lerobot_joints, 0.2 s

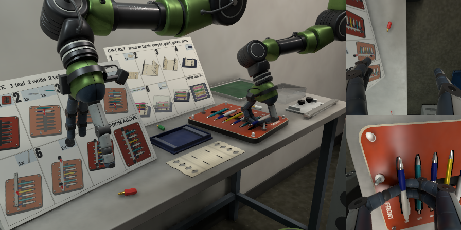R joints -69 8 76 30 -97 65, 191 177 24, 13 2 -99, 99 7 13, 6, tips 0 -12 129, 12 11 130, -12 11 131. L joints 80 38 56 -40 -95 -90, 120 827 187, 0 0 -100, -99 13 0, 126, tips 0 75 145, 12 -74 147, -12 -74 147. Torso joints 816. Base. Camera -395 1100 449, 69 -64 -34, -68 -73 -1
{"right_j1.pos": -69.1, "right_j2.pos": 7.7, "right_j3.pos": 75.9, "right_j4.pos": 29.6, "right_j5.pos": -96.7, "right_j6.pos": 65.1, "right_grip.pos": 5, "right_thumb_x.pos": 0.0, "right_thumb_y.pos": -12.2, "right_thumb_z.pos": 129.0, "right_index_x.pos": 11.5, "right_index_y.pos": 11.2, "right_index_z.pos": 130.5, "right_middle_x.pos": -11.5, "right_middle_y.pos": 10.9, "right_middle_z.pos": 130.6, "left_j1.pos": 79.6, "left_j2.pos": 38.0, "left_j3.pos": 56.0, "left_j4.pos": -40.2, "left_j5.pos": -94.9, "left_j6.pos": -90.3, "left_grip.pos": 100, "left_thumb_x.pos": 0.0, "left_thumb_y.pos": 75.2, "left_thumb_z.pos": 145.4, "left_index_x.pos": 11.5, "left_index_y.pos": -74.1, "left_index_z.pos": 146.5, "left_middle_x.pos": -11.5, "left_middle_y.pos": -74.1, "left_middle_z.pos": 146.5, "t1.pos": 816.0, "forward.pos": 0.0, "left.pos": 0.0, "turn_left.pos": 0.0}

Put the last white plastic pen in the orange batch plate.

{"right_j1.pos": -69.2, "right_j2.pos": 7.5, "right_j3.pos": 75.5, "right_j4.pos": 29.1, "right_j5.pos": -96.6, "right_j6.pos": 64.8, "right_grip.pos": 0, "right_thumb_x.pos": 0.0, "right_thumb_y.pos": -8.8, "right_thumb_z.pos": 127.6, "right_index_x.pos": 11.5, "right_index_y.pos": 8.5, "right_index_z.pos": 129.9, "right_middle_x.pos": -11.5, "right_middle_y.pos": 8.4, "right_middle_z.pos": 130.0, "left_j1.pos": 79.6, "left_j2.pos": 38.0, "left_j3.pos": 56.1, "left_j4.pos": -40.2, "left_j5.pos": -94.9, "left_j6.pos": -90.4, "left_grip.pos": 100, "left_thumb_x.pos": 0.0, "left_thumb_y.pos": 75.2, "left_thumb_z.pos": 145.4, "left_index_x.pos": 11.5, "left_index_y.pos": -74.1, "left_index_z.pos": 146.5, "left_middle_x.pos": -11.5, "left_middle_y.pos": -74.1, "left_middle_z.pos": 146.5, "t1.pos": 815.8, "forward.pos": -0.1, "left.pos": 0.0, "turn_left.pos": 0.0}
